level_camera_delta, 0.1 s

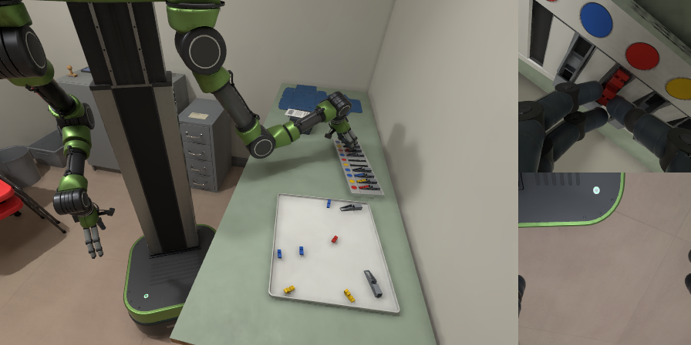R -565 824 621, 7 99 -13, 33 -15 -93, 126, tips 0 -75 146, 12 74 147, -12 74 147. L 427 614 996, 59 80 -12, -33 37 87, 0, tips 0 10 145, 12 -10 147, -12 -4 145. Base. Camera 1476, 2 62 79, 100 -3 0

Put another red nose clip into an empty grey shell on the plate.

R500500500t500500500i500500500m500500500 L505502499505498522500t500499500i500505498m500498501 B500500500
